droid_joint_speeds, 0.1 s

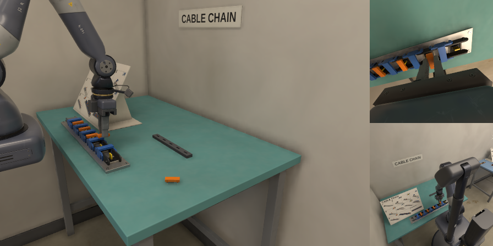R joints 4 37 117 -2 30 -3, 354 -24 81, -8 -1 -100, 1 -100 1, 15. Torso joints 538. Base. Camera 74 -864 414, 56 76 -33, 81 -59 1

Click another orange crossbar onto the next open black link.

[-0.09, 0.15, 0.05, -0.02, -0.19, 0.10, 1.00, 0.000, 0.000, 0.000, 0.00]
